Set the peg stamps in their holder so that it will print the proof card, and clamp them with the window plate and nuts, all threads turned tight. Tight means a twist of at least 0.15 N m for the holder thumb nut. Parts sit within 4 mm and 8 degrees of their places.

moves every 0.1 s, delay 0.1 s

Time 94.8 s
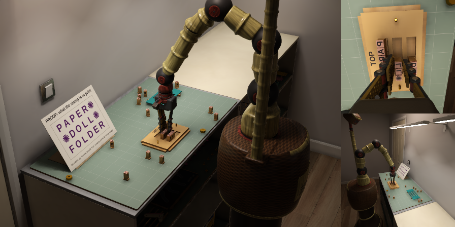C530 R496808751501600500586499448019e550653727

R502494501
R502487501
R501482502
R499481505500502501500
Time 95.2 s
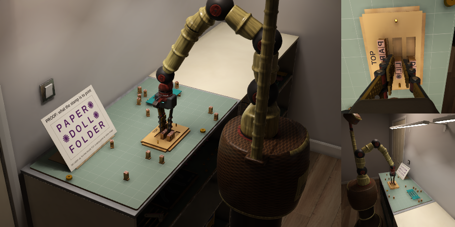C530 R496806751500600500586500448019e552652727

R494486516500507500500
R487492531500513500500
R480498546500519500500
R474500559500525500500
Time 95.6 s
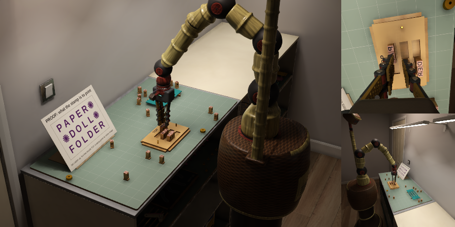C530 R493801759500600500579500438019e552651729

R471499566500528500500
R471499568501529500500
R473498564502527500500
R475498559502525500500
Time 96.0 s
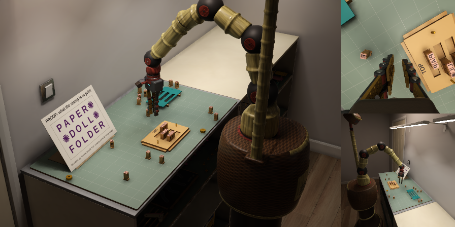C530 R481801786501600499549499413019e544658742

R480498546501520501500
R487499530501514501500
R494499515501507501500
hold
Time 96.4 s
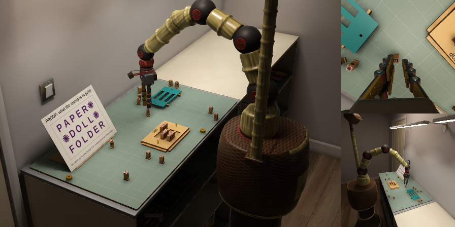C530 R473802802501600499526499403019e538666753

hold
R501498499501500500500
hold
hold
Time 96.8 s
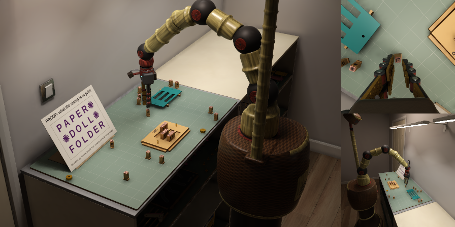C530 R473801803500600500525500403019e538667754

hold
hold
R502498498
hold
